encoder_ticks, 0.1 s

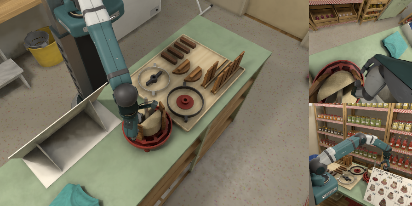R joints 17 60 59 60 43, 676 -148 163, -29 52 -81, 41 -69 -59, 14, tips 18 27 107, 18 67 108, 6 44 68. Torso joints 697. Base. Camera 1064 -397 992, -43 36 -83, 65 76 0
2236,2735,2714,2730,2541,14,18,27,107,18,67,108,6,44,68,697,0,0,2048

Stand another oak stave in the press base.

2211,2762,2602,2827,2413,13,17,27,107,18,67,108,6,43,73,697,0,0,2048
